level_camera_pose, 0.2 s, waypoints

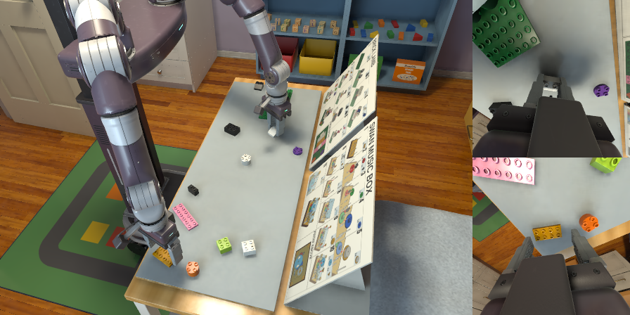R -233 818 508, 0 100 0, 80 0 -60, 78. L 85 839 984, 0 100 0, 60 0 -80, 31. Base. Camera 873, -4 70 71, 100 6 0
R442705377500600500580500440078 L521710496500600500560500420031 B500500500

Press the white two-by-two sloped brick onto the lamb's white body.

L522704499500600500550500414020
